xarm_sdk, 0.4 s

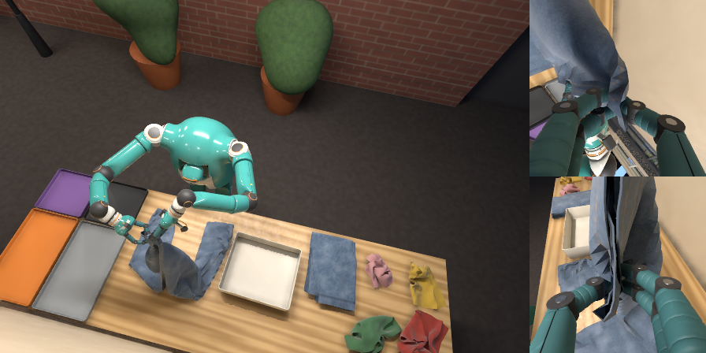R 565 -50 1178, 16 77 -62, 98 -21 0, 3, tips 0 -13 146, 12 7 147, -12 7 147. L 575 26 1299, 58 -49 -65, 75 2 66, 0, tips 0 7 144, 12 -9 146, -12 -5 146. Base. Camera 836 486 2483, -48 -6 -87, -23 97 5
right.set_servo_cartesian([564.6, -50.4, 1177.8, -179.8, -52.0, 77.8])
right.set_gripper_position(21)
right.move_thumb(0.0, -13.2, 145.8)
right.move_index(11.5, 7.2, 146.8)
right.move_middle(-11.5, 6.9, 147.1)
left.set_servo_cartesian([575.1, 26.2, 1299.0, 134.4, 22.2, 70.3])
left.set_gripper_position(0)
left.move_thumb(0.0, 7.4, 143.9)
left.move_index(11.5, -8.6, 146.3)
left.move_middle(-11.5, -4.8, 146.1)
base.move(0.0, 0.0, 0.0)

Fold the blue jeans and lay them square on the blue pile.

right.set_servo_cartesian([564.6, -52.1, 1186.9, -183.9, -50.8, 80.7])
right.set_gripper_position(0)
right.move_thumb(0.0, 14.6, 130.4)
right.move_index(11.5, -13.7, 135.3)
right.move_middle(-11.5, -14.7, 135.6)
left.set_servo_cartesian([574.8, 27.5, 1302.9, 134.3, 25.4, 71.6])
left.move_thumb(0.0, -14.8, 130.8)
left.move_index(11.5, 10.2, 136.7)
left.move_middle(-11.5, 14.3, 135.6)
